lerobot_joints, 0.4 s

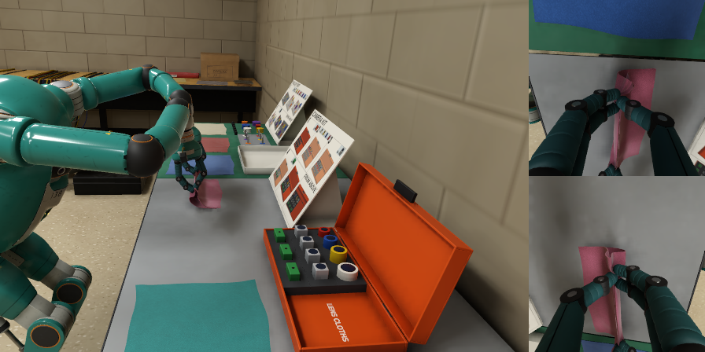R joints 110 38 -64 99 76 -98 -98, 514 5 59, 16 0 -99, -99 -1 -16, 0, tips 0 -8 145, 12 3 147, -12 4 147. L joints 118 73 -83 117 -92 78 72, 510 177 58, 17 0 -98, 98 1 17, 0, tips 0 8 145, 12 -3 146, -12 -3 147. Torso joints 332. Base. Camera 560 -1168 518, 14 93 -34, 99 -13 5
{"right_j1.pos": 110.3, "right_j2.pos": 37.9, "right_j3.pos": -63.5, "right_j4.pos": 99.1, "right_j5.pos": 76.5, "right_j6.pos": -98.3, "right_j7.pos": -97.8, "right_grip.pos": 0, "right_thumb_x.pos": 0.0, "right_thumb_y.pos": -7.5, "right_thumb_z.pos": 145.3, "right_index_x.pos": 11.5, "right_index_y.pos": 3.1, "right_index_z.pos": 146.6, "right_middle_x.pos": -11.5, "right_middle_y.pos": 4.5, "right_middle_z.pos": 146.8, "left_j1.pos": 118.5, "left_j2.pos": 73.0, "left_j3.pos": -82.9, "left_j4.pos": 116.6, "left_j5.pos": -92.2, "left_j6.pos": 78.4, "left_j7.pos": 71.8, "left_grip.pos": 0, "left_thumb_x.pos": 0.0, "left_thumb_y.pos": 8.0, "left_thumb_z.pos": 145.0, "left_index_x.pos": 11.5, "left_index_y.pos": -3.3, "left_index_z.pos": 146.0, "left_middle_x.pos": -11.5, "left_middle_y.pos": -2.6, "left_middle_z.pos": 146.7, "t1.pos": 332.1, "forward.pos": 0.0, "left.pos": 0.0, "turn_left.pos": 0.0}

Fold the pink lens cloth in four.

{"right_j1.pos": 108.0, "right_j2.pos": 38.7, "right_j3.pos": -65.0, "right_j4.pos": 107.5, "right_j5.pos": 72.4, "right_j6.pos": -97.8, "right_j7.pos": -91.1, "right_grip.pos": 0, "right_thumb_x.pos": 0.0, "right_thumb_y.pos": 13.8, "right_thumb_z.pos": 133.9, "right_index_x.pos": 11.5, "right_index_y.pos": -14.1, "right_index_z.pos": 138.2, "right_middle_x.pos": -11.5, "right_middle_y.pos": -12.5, "right_middle_z.pos": 138.2, "left_j1.pos": 117.4, "left_j2.pos": 75.0, "left_j3.pos": -85.0, "left_j4.pos": 124.8, "left_j5.pos": -98.1, "left_j6.pos": 75.9, "left_j7.pos": 78.9, "left_grip.pos": 0, "left_thumb_x.pos": 0.0, "left_thumb_y.pos": -12.5, "left_thumb_z.pos": 133.8, "left_index_x.pos": 11.5, "left_index_y.pos": 11.8, "left_index_z.pos": 138.4, "left_middle_x.pos": -11.5, "left_middle_y.pos": 14.4, "left_middle_z.pos": 137.3, "t1.pos": 331.7, "forward.pos": 0.1, "left.pos": 0.0, "turn_left.pos": 0.0}
